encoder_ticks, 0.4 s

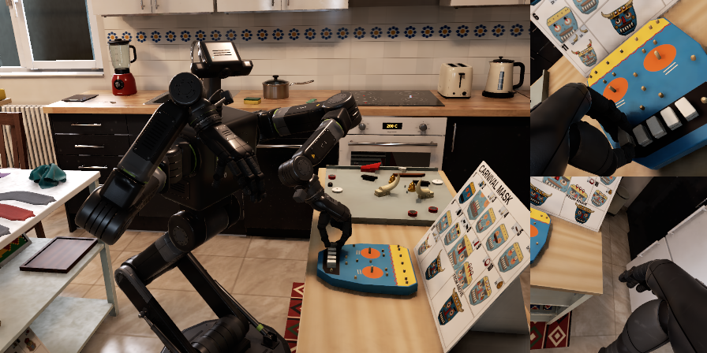R joints 90 67 -29 118 -96 115 -139, 380 -350 291, 0 0 -100, 100 0 0, 96, tips 15 -12 123, 21 106 124, 4 106 125, -13 107 122, -28 104 102. L joints 112 2 -108 99 72 -90 124, 462 -51 48, 0 0 -100, -90 -43 -1, 12, tips 16 -28 125, 24 -57 126, 6 -53 125, -10 -43 57, -22 -41 52. Torso joints 219. Base. Camera 953 -1075 651, -54 77 -34, 83 56 -3
3067,2805,1724,3392,956,3359,467,96,15,-12,123,21,106,124,4,106,125,-13,107,122,-28,104,102,3326,2068,816,3176,2863,1027,3459,12,16,-28,125,24,-57,126,6,-53,125,-10,-43,57,-22,-41,52,219,0,0,2048

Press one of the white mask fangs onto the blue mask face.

3067,2806,1724,3392,956,3359,467,96,15,-12,123,21,106,124,4,106,125,-13,107,122,-28,104,102,3321,2067,812,3175,2859,1029,3461,0,16,-41,122,22,-50,123,5,-47,122,-10,-43,56,-21,-42,51,219,0,0,2048
